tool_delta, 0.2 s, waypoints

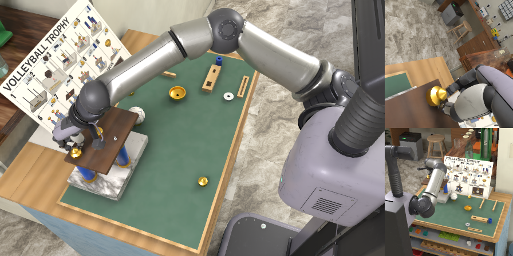R -295 691 410, 0 100 0, -100 0 -8, 0, tips 10 32 103, 14 46 104, 6 37 53, -9 36 48. Base. Camera 866, 0 83 56, 100 1 0

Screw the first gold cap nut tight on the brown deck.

R501502499500500520500t504507498i502492497m500500500r500500500 B500500500
